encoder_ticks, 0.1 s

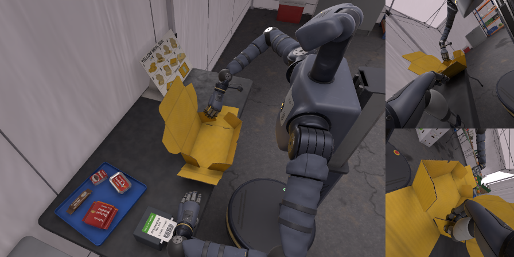R joints 68 69 -99 114 102 -29 -82, 436 -209 826, 40 8 -91, -18 98 0, 0, tips 16 41 124, 23 53 125, 3 52 125, -12 51 121, -27 49 109. L joints 2 57 -11 84 124 -83 -98, 390 328 823, 2 -47 -88, -4 88 -47, 96, tips 15 13 123, 21 -106 124, 4 -107 125, -13 -107 122, -28 -104 102. Torso joints 693. Base. Camera 272 733 1759, 19 -65 -73, -97 -25 -3
2822,2836,917,3344,3209,1716,1110,0,16,41,124,23,53,125,3,52,125,-12,51,121,-27,49,109,2065,2700,1928,3009,3454,1107,936,96,15,13,123,21,-106,124,4,-107,125,-13,-107,122,-28,-104,102,693,0,0,2048

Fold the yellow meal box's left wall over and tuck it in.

2805,2856,890,3387,3063,1803,1188,0,18,69,110,19,36,117,4,43,120,-12,47,119,-27,50,108,2066,2699,1927,3009,3454,1107,936,96,15,12,122,21,-106,124,4,-107,125,-13,-107,122,-28,-105,102,693,0,0,2048
